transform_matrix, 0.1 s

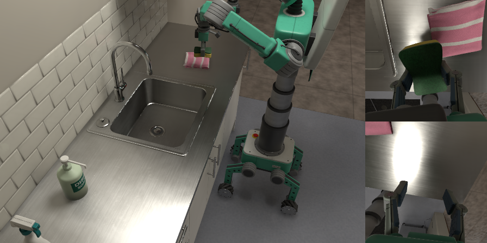R 388 -271 153, 0 0 -100, -1 -100 0, 70. L 473 34 131, 0 0 -100, 22 -97 -1, 48. Base. Camera 56 1603 1124, 24 -69 -69, -95 -32 -1
right matrix: 1.000 -0.007 0.001 0.388 -0.007 -1.000 -0.003 -0.271 0.001 0.003 -1.000 0.153; gripper: 0.070
left matrix: 0.975 0.223 -0.003 0.473 0.223 -0.975 0.005 0.034 -0.002 -0.005 -1.000 0.131; gripper: 0.048
base: 0.000 0.000 0.000

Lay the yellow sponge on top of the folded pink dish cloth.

right matrix: 1.000 -0.007 0.000 0.388 -0.007 -1.000 -0.002 -0.272 0.000 0.002 -1.000 0.153
left matrix: 0.973 0.231 -0.001 0.495 0.231 -0.973 -0.002 -0.012 -0.002 0.002 -1.000 0.119; gripper: 0.046
